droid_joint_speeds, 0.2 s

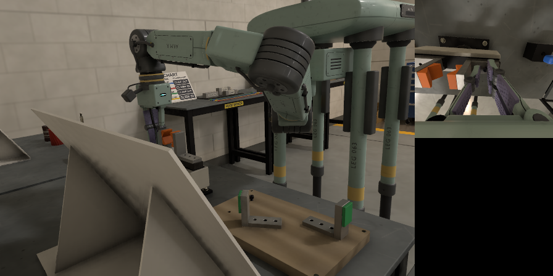R joints -39 113 69 116 60 97 -89, 572 -168 130, 0 0 -100, 10 -99 0, 14. Torso joints 590. Base. Camera 934 523 315, -59 -77 -24, -78 62 -7

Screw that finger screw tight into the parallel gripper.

[0.01, -0.01, -0.01, 0.01, 0.01, 0.01, -1.86, 0.88, 0.001, 0.000, 0.000, 0.00]
